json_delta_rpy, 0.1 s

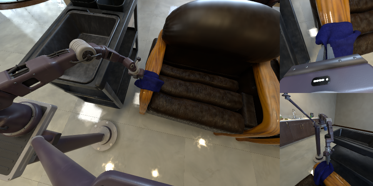R 572 -371 664, 25 -23 -94, -5 -97 23, 9. Camera 165 -449 1360, 35 7 -93, 21 -98 0

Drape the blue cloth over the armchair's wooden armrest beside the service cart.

{"arm": {"position": {"x": 0.0, "y": 0.9, "z": 0.2}, "rotation": {"roll": -0.1, "pitch": 0.1, "yaw": -0.5}, "grip": 0.44}}
